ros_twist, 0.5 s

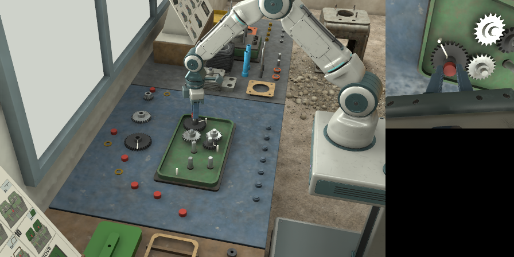R 601 -92 71, 1 0 -100, -40 92 0, 24. Base. Camera 282 1265 1039, 19 -78 -60, -97 -24 1

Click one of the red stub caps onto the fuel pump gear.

twist: {linear: {x: 0.002, y: 0.000, z: -0.020}, angular: {x: 0.00, y: 0.00, z: 0.00}}
gripper: {position: 0.001}
cmd_vel: {linear: {x: 0.000, y: 0.000}, angular: {z: 0.000}}
